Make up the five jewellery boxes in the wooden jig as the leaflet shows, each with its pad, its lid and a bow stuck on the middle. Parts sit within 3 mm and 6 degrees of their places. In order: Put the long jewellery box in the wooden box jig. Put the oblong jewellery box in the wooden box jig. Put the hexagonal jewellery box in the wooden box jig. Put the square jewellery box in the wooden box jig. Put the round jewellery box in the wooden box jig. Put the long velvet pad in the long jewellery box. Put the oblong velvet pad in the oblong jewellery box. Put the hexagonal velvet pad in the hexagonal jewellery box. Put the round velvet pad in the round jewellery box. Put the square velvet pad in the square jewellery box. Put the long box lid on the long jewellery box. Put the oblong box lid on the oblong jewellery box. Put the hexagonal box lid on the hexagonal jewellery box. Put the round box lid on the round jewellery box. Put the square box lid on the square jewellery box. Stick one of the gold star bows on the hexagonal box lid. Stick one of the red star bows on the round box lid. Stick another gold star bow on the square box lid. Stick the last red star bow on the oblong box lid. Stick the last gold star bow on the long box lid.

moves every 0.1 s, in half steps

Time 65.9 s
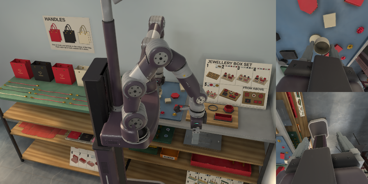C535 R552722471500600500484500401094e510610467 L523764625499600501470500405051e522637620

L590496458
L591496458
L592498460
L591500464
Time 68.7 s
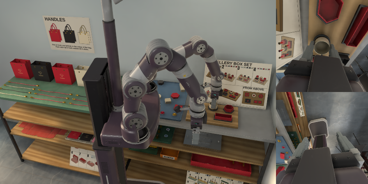C535 R552722471500600500484500401094e510610467 L609771588500600500469500405051e572655578

hold
hold
hold
L500502500
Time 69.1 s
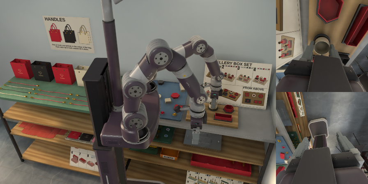C535 R552722471500600500484500401094e510610467 L609771588500600500469500405051e571655578

L500508500
L498510501
L498510501
L497508499
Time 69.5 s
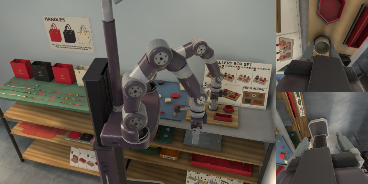C535 R552722471500600500484500401094e510610467 L609773588500600500469500405051e572657578

L497506499
hold
hold
hold
L500500500500500500515
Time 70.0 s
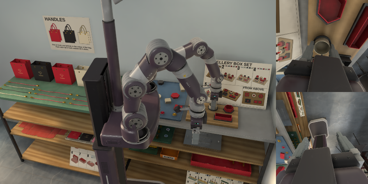C535 R552722471500600500484500401094e510610467 L609774588500600500469500405051e572658578

L500500500500500500509
hold
L497498499
hold
